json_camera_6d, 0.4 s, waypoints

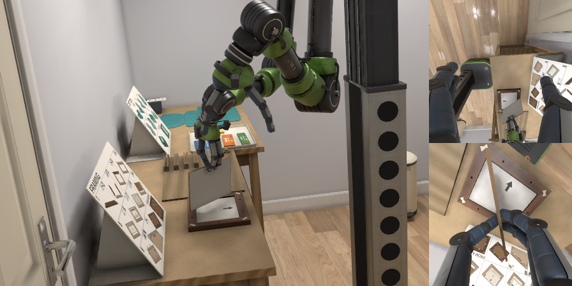R -13 70 1701, 8 95 29, 65 17 -74, 0, tips 0 -10 145, 12 6 146, -12 7 146. L 51 -36 1214, 9 96 26, -99 6 10, 126, tips 0 75 145, 12 -74 147, -12 -74 147. Base. Camera 1502, -11 -95 -28
{"right": {"position": [-0.013, 0.070, 1.701], "rotation": [0.754, -0.246, 0.609, 0.652, 0.167, -0.740], "gripper": 0.000, "thumb": [0.000, -0.010, 0.145], "index": [0.012, 0.006, 0.146], "middle": [-0.012, 0.007, 0.146]}, "left": {"position": [0.051, -0.036, 1.214], "rotation": [-0.082, 0.268, -0.960, -0.993, 0.062, 0.102], "gripper": 0.126, "thumb": [0.000, 0.075, 0.145], "index": [0.012, -0.074, 0.147], "middle": [-0.012, -0.074, 0.147]}, "base": [0.000, 0.000, 0.000]}

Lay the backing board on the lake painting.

{"right": {"position": [-0.011, 0.074, 1.702], "rotation": [0.563, -0.272, 0.780, 0.826, 0.204, -0.525], "gripper": 0.000, "thumb": [0.000, 0.002, 0.140], "index": [0.012, -0.006, 0.141], "middle": [-0.012, -0.002, 0.142]}, "left": {"position": [0.051, -0.036, 1.214], "rotation": [-0.082, 0.266, -0.960, -0.993, 0.062, 0.102], "gripper": 0.126, "thumb": [0.000, 0.075, 0.145], "index": [0.012, -0.074, 0.147], "middle": [-0.012, -0.074, 0.147]}, "base": [0.000, 0.000, 0.000]}
